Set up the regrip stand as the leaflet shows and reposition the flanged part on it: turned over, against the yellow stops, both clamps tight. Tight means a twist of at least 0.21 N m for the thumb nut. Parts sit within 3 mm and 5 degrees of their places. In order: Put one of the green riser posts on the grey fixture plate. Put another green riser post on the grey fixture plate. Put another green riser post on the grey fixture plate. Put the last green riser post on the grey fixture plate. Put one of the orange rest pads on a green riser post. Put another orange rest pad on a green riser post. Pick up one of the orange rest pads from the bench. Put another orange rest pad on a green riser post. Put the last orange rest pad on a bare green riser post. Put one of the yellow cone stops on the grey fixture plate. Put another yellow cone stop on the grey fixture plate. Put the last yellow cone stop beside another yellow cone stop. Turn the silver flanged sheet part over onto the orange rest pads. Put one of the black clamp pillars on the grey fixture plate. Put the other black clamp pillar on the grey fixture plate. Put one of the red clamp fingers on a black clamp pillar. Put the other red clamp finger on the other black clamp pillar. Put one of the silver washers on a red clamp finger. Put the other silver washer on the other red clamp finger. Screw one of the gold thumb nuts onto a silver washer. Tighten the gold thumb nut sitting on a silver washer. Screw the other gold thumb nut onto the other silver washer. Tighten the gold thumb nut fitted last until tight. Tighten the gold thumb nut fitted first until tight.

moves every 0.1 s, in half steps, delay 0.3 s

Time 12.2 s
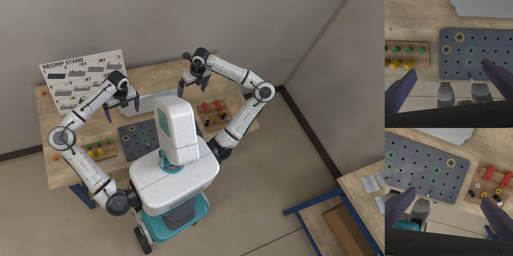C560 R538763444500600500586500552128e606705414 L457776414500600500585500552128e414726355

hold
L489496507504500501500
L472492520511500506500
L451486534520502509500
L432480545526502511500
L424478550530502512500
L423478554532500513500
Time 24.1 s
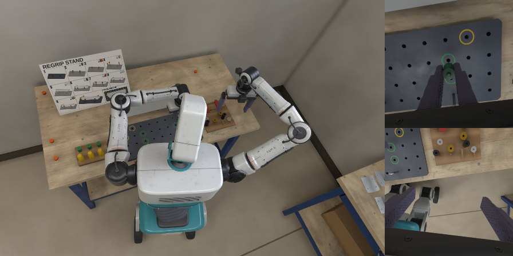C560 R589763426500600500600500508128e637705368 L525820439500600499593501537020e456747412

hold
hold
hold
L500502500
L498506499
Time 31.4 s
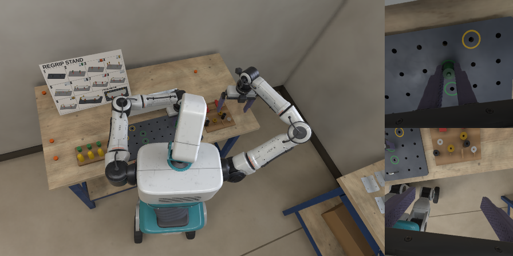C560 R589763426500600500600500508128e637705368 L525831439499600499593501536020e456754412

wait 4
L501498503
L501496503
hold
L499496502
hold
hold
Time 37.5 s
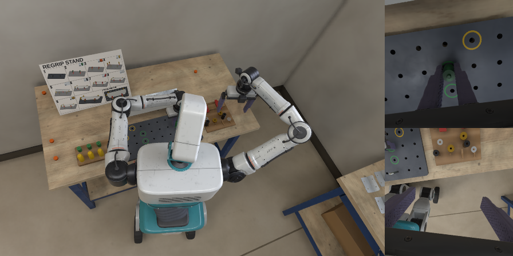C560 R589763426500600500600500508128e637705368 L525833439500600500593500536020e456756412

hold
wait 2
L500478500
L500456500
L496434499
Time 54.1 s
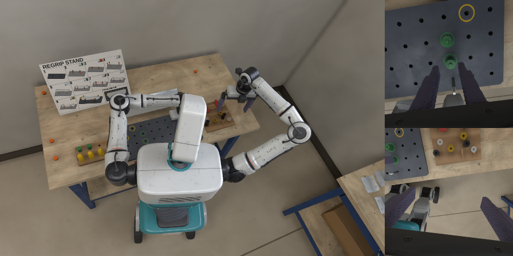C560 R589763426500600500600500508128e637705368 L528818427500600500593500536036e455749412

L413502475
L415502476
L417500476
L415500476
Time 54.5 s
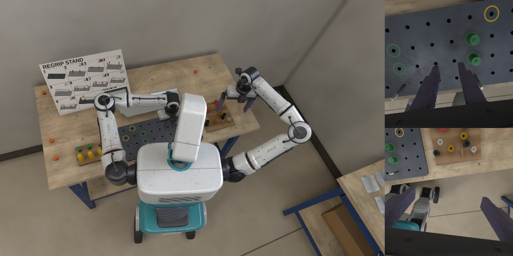C560 R589763426500600500600500508128e637705368 L511815422500600500593500536036e440746409

L416500474
L416502474e427500446
L416502474
L416502474
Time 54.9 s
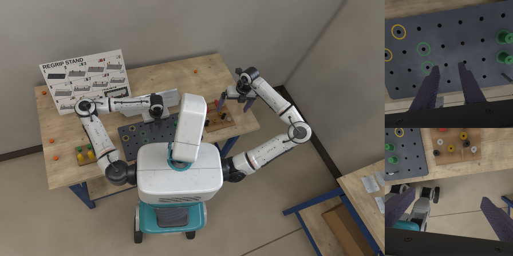C560 R589763426499600500600501508128e637705368 L493815417500600500593499536036e422747401

L415500476
L413498475
L415498476
L417500478
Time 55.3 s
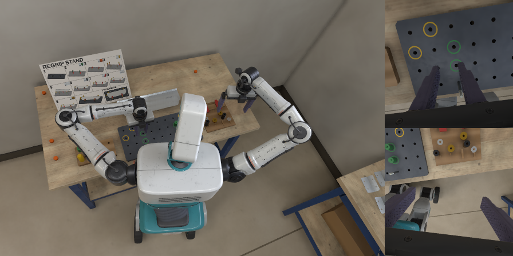C560 R589763426499600500600501508128e637705368 L474816412500600500593499536036e406748387

L415498478
L413498475
L415498476
L415500476
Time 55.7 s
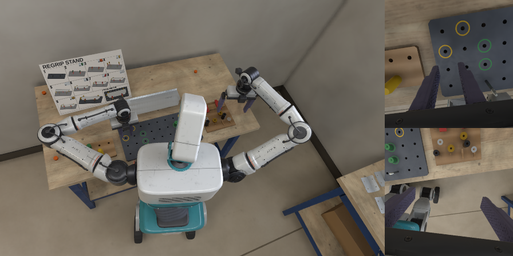C560 R589763426499600500600501508128e637705368 L456815407500600500593500536036e393751369

L415502476
L415502476
L414498473
L414498473
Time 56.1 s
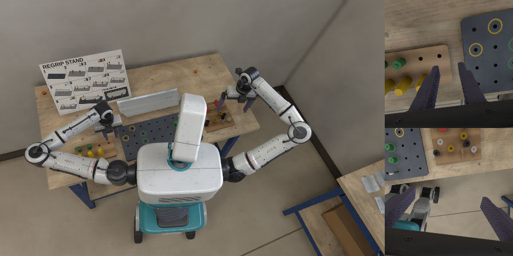C560 R589763426499600500600501508128e637705368 L437815402500600500593500536036e387753349

L420502475e505516436
L431510479
L454530487
L477548494
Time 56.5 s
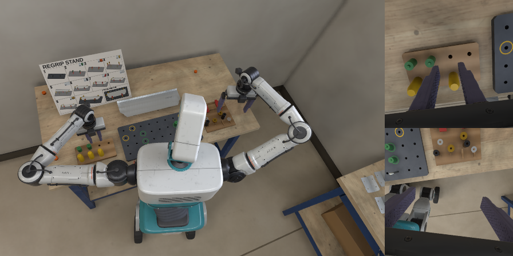C560 R589763426500600500600500508128e637705368 L418815396500600500593500536036e385755331

L492548497
L500538500
L500528500
L500524500
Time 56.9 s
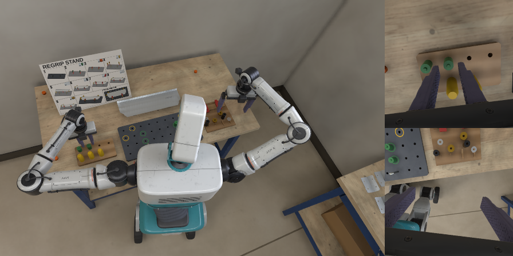C560 R589763426500600500600500508128e636706368 L410821394500600500593500536036e386757323

L500522500
L500520500
L500514500
L500510500
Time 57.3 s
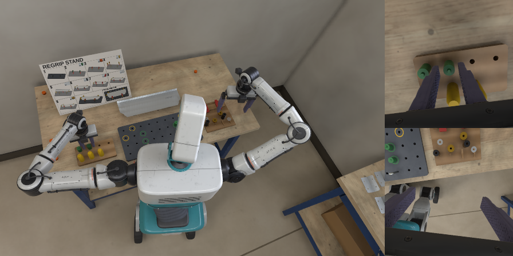C560 R589763426500600500600500508128e636706368 L410829394500600500593500536036e386757323

hold
hold
hold
L500500500500500500464
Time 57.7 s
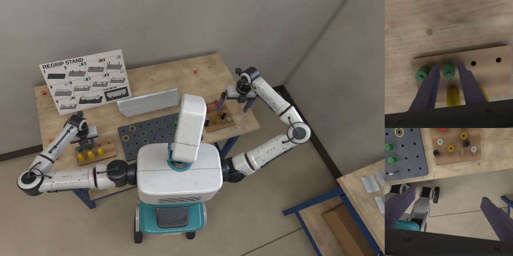C560 R589763426500600500600500508128e636706368 L410832394500600500593500536036e386757323

hold
hold
hold
hold
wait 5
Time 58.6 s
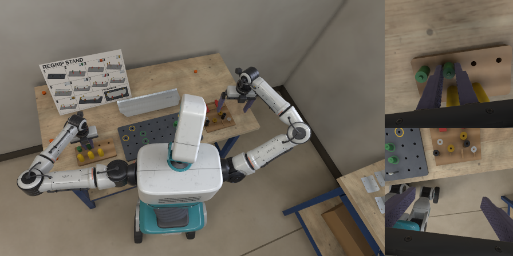C560 R589763426500600500600500508128e636706368 L410832394500600500593500536021e386757323

L500492500
L500484500
L500470500
L502456501
L509442503
L522438510
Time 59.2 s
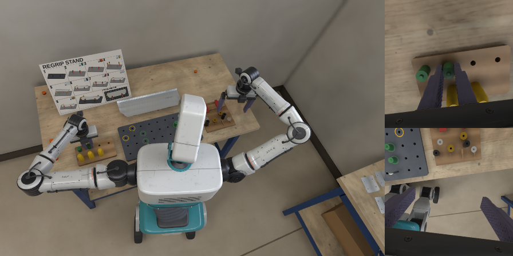C560 R589763426500600500600500508128e636706368 L410830394500600500593500536020e386757323

L546458520
L566482529
L580496533e496488575
L583498534
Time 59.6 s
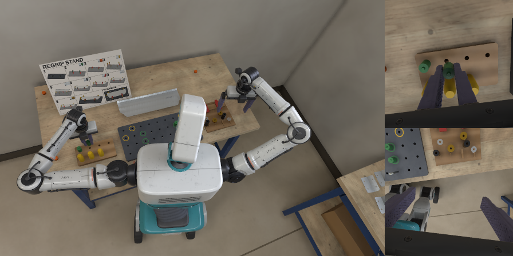C560 R589763426500600500600500508128e636706368 L412818394500600500593500536020e386757324

Re500498500 L584500533e506484582
R500502500 L586500533
L586498533
L586502533
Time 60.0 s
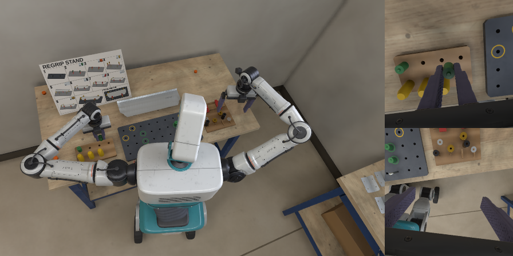C560 R589763426500600500600500508128e637705368 L428816401499600499593501536020e385755341

L584500533e530484586
L584498533
L585498535
L583500534
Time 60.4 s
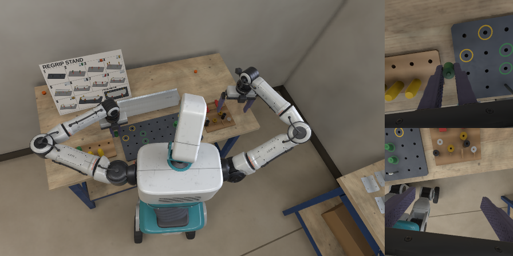C560 R589763426500600500600500508128e637705368 L447816408499600499593501536020e390752361

L581502534
L578506533e555492567
L557522526
L533536515
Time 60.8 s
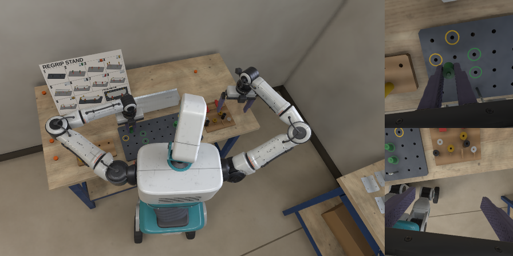C560 R589763426500600500600500508128e637705368 L465816415499600499593501536020e400749380

L513540506
L504532501
L500524500
L500516500
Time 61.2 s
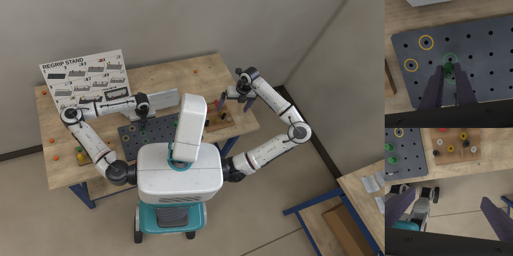C560 R589764426500600500600500508128e637705368 L478820421499600499593501536020e410750391

L500510500
L500506500
hold
hold
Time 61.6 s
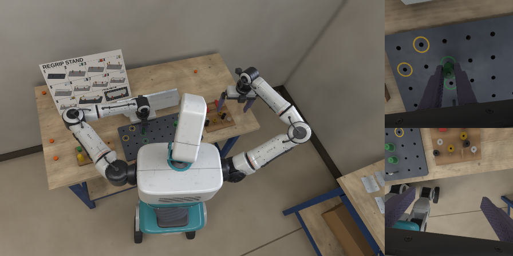C560 R589763426500600500600500508128e637705368 L479826421500600500593500536020e410753392

hold
L498500499
L497500497
L497502497
L498504499
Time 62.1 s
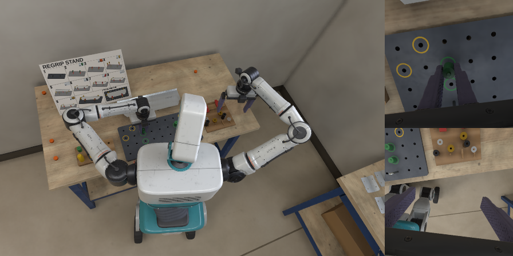C560 R589763426500600500600500508128e637705368 L479827421500600500593500536020e410753392

L498508499
L500510500
L500510500
L500512500
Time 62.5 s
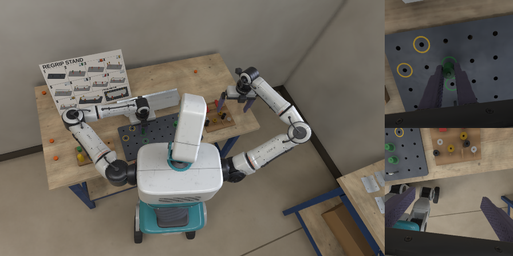C560 R589763426500600500600500508128e637705368 L478828420500600500593500536020e410753391

L500500500
hold
hold
hold
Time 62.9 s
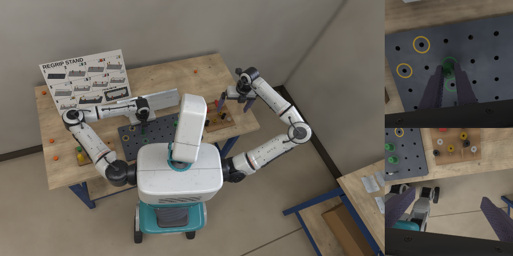C560 R589763425500600500600500508128e637705368 L478828420499600500593501536020e410754392

hold
hold
hold
L500502500
L500506500
L500508500
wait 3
L502506501
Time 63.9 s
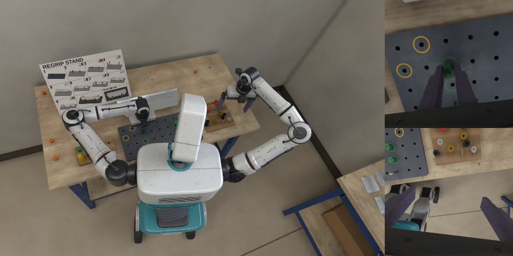C560 R589763426500600500600500508128e637705368 L478828420500600500593500536020e410754391

L500506500
L501506498
L499506497
L498506499
L497506501
hold
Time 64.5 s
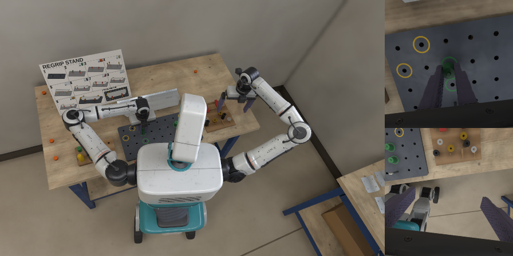C560 R589763426500600500600500508128e637705368 L478828420500600500593500536020e410754392

L499508502
hold
hold
L501506503
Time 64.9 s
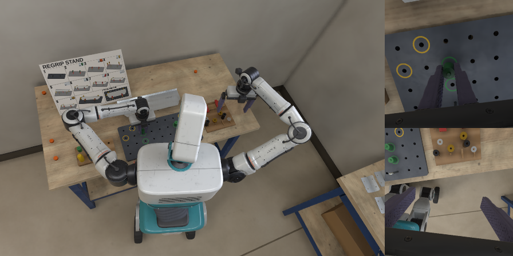C560 R589763426500600500600500508128e637705368 L478828420500600500593500536020e409754391

L503506503
L503506499
L501502498
L500502500
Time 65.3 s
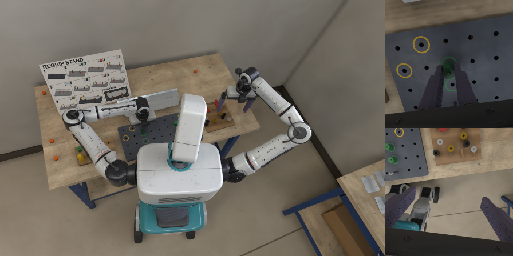C560 R589763426500600500600500508128e637705368 L478828421500600500593500536020e410754392

L500506500
L500510500
L500510500
L500510500
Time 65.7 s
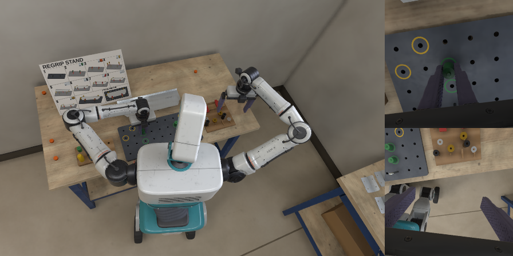C560 R589763426500600500600500508128e637705368 L478829421500600500593500536020e410755392

L500510500
L500510500
L500512500
L500514500
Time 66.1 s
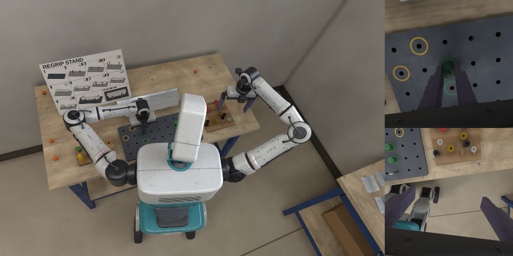C560 R589763426500600500600500508128e637705368 L478832421500600500593500536020e410756392

hold
L498514499
L498512499
L498510499
L496510499497500501500
L499500502500500500500
hold
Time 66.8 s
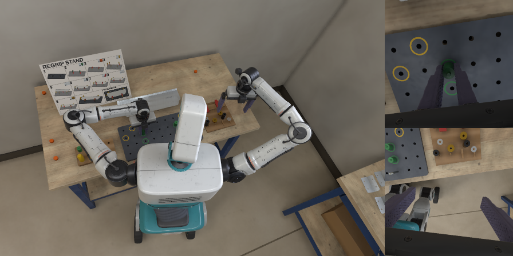C560 R589763425500600500600500508128e637705368 L478832421500600500593500536020e410756392

hold
R500500500
hold
L500500500500500500516
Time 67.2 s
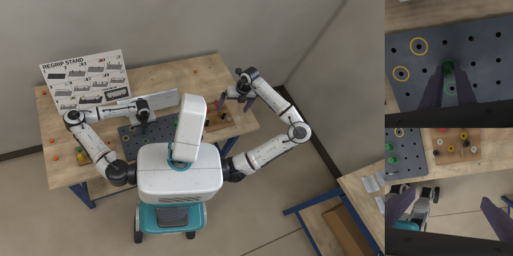C560 R589763426500600500600500508128e637705368 L478832421500600500593500536020e410756392

hold
hold
hold
hold
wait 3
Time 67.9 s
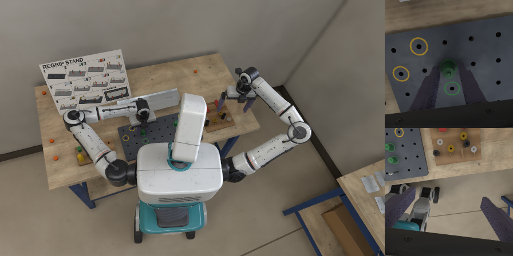C560 R589763426500600500600500508128e637705368 L478832421500600500593500536036e410756392

L500480500
L501458498
L497440497
L487434494
L468450487
L446474478
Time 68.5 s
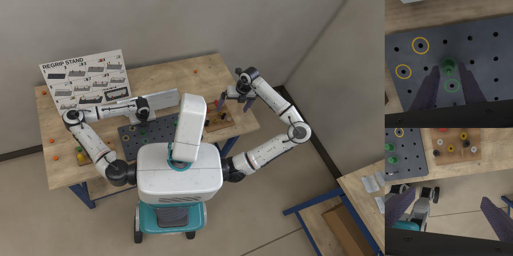C560 R589764426500600500600500508128e637705368 L478827421500600500593500536036e410754392

L430492470
L424498468
L422500469e452500423
L419500471
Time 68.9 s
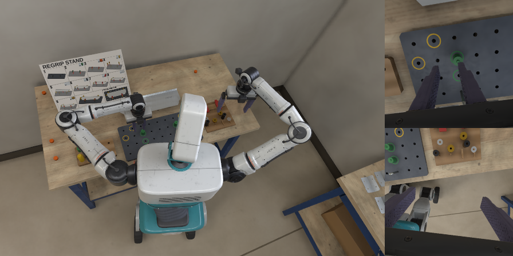C560 R589764426500600500600500508128e637705368 L472817418500600500593500536036e404750385

L419502471
L420502469
L420500469
L418498468
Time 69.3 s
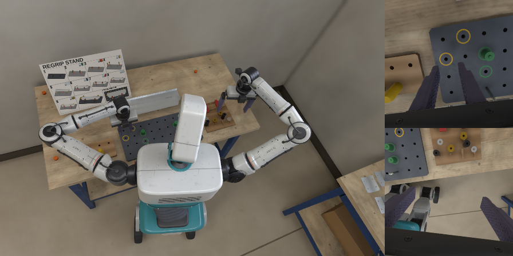C560 R589764426499600500600501508128e637705368 L454816411500600500593500536036e393751368

L417500466
L417502466
L418500468
L420498469
